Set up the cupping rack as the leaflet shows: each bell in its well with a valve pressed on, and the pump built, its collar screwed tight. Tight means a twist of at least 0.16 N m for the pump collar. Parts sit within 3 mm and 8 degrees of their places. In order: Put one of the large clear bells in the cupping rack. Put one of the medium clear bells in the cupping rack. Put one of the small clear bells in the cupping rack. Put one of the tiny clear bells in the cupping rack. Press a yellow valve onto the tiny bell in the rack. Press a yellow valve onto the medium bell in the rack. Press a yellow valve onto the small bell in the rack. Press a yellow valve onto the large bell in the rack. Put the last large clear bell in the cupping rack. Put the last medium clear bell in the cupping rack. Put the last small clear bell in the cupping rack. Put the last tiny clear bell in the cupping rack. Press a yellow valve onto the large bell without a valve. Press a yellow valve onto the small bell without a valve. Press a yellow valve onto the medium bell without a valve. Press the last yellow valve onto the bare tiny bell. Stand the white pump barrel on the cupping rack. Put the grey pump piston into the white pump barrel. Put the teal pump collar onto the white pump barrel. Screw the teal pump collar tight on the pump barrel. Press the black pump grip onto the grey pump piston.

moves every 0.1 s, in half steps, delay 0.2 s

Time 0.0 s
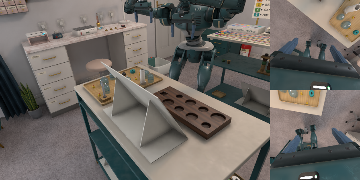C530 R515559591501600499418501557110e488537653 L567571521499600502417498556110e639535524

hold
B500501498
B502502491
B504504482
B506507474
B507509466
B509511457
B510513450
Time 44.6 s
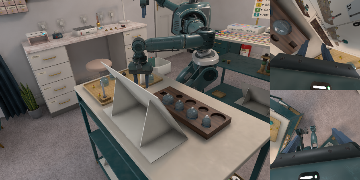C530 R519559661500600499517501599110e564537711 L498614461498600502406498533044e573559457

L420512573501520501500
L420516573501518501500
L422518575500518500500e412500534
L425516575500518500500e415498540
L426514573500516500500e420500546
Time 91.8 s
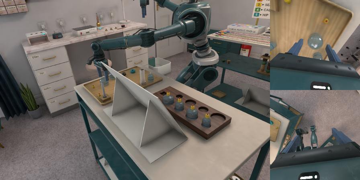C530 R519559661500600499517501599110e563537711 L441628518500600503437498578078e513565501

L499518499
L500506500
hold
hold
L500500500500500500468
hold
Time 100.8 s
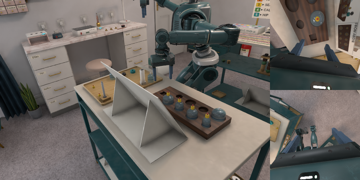C530 R519559661500600499517501599110e564537711 L524607466498600501400498492070e599559458

L426502573500506500500
L426500573500506500500
L426500573501506501500
L426498573501506501500
L422496575500506500500
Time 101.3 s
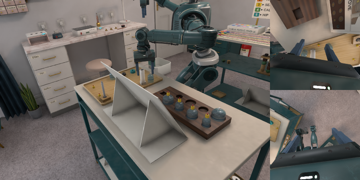C530 R519559661500600499517501599110e564537711 L502607489498600501400498498070e573558457

L422496575500506500500
Re501500501 L422498575501506501500e404494537
L423498573501506501500
L426496573499506501500
L426500576500504500500
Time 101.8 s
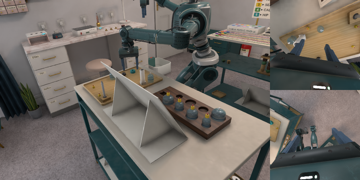C530 R519559661500600499517501599110e564537711 L482606507498600502400498503070e546558466

L423504579501504501500
L424506580501504501500
L426508579500504503500
L429522576499504501500
L435540568500504500500
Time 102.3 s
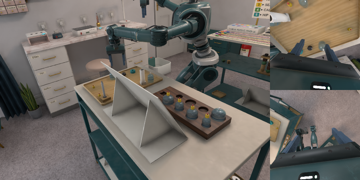C530 R519559661500600499517501599110e564537711 L462607529498600502400498507070e523558484

L454556545
L479560519
L494540503
hold
hold
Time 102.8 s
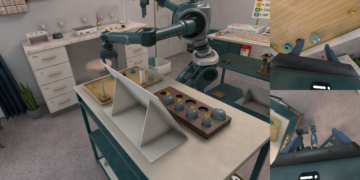C530 R519559661500600499517501599110e564537711 L452620540499600502400499509070e515563497

hold
L500516500
L501532501
L504540502
L503538500
L503536500
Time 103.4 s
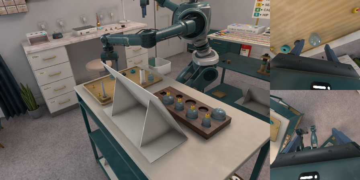C530 R519559661500600499517501599110e564537711 L452624540498600502400498509070e515566497

L503532500
L501520499
hold
hold
hold
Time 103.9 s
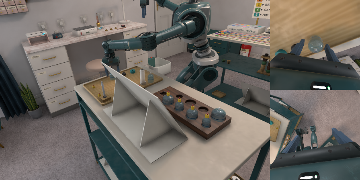C530 R519559661500600499517501599110e564537711 L453632540498600502400498509070e515568497

L500498500500500500468
hold
hold
hold
hold
hold
